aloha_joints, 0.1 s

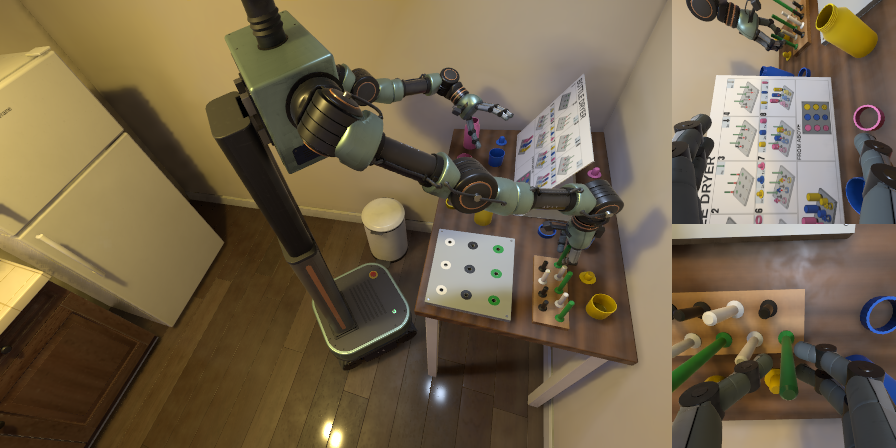R joints 43 22 27 17 -73 -70, 571 -468 86, 0 0 -100, 65 76 0, 19, tips 0 -19 146, 12 17 147, -12 17 147. L joints 40 -7 37 62 -71 -79, 640 -38 215, 16 -88 -44, -35 36 -86, 126, tips 0 75 145, 12 -74 147, -12 -74 147. Torso joints 941. Base. Camera -36 -755 994, 7 63 -77, 90 -37 -23
[0.702, -0.115, 0.647, 1.075, -1.231, -1.379, 1.00, 0.000, 0.075, 0.145, 0.012, -0.074, 0.147, -0.012, -0.074, 0.147, 0.747, 0.382, 0.478, 0.289, -1.269, -1.216, 0.15, 0.000, -0.019, 0.146, 0.012, 0.017, 0.147, -0.012, 0.017, 0.147, 0.941, 0.000, 0.000, 0.000]

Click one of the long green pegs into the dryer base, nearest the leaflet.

[0.702, -0.115, 0.648, 1.075, -1.231, -1.378, 1.00, 0.000, 0.075, 0.145, 0.012, -0.074, 0.147, -0.012, -0.074, 0.147, 0.747, 0.382, 0.479, 0.289, -1.269, -1.216, 0.08, 0.000, -0.013, 0.146, 0.012, 0.012, 0.147, -0.012, 0.012, 0.147, 0.941, 0.000, 0.000, 0.000]
